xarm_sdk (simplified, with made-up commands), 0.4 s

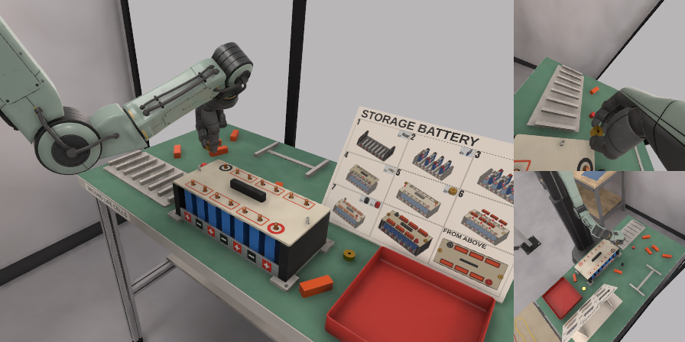R 568 26 1019, 2 0 -100, 32 95 1, 14, tips 19 39 148, 31 72 150, 8 72 149, -14 51 68. Base. Camera 70 -658 1414, 61 62 -49, 72 -69 2
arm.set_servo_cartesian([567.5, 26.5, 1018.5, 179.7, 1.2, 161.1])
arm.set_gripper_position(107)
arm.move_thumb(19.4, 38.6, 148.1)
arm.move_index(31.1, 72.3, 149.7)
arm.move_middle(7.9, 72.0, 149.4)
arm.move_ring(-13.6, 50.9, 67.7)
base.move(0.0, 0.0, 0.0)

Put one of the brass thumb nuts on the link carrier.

arm.set_servo_cartesian([511.5, 6.9, 1005.8, 180.2, 0.2, 178.1])
arm.set_gripper_position(0)
arm.move_thumb(21.6, 59.5, 141.1)
arm.move_index(29.0, 61.9, 146.5)
arm.move_middle(7.6, 62.8, 145.7)
arm.move_ring(-13.5, 50.9, 67.6)
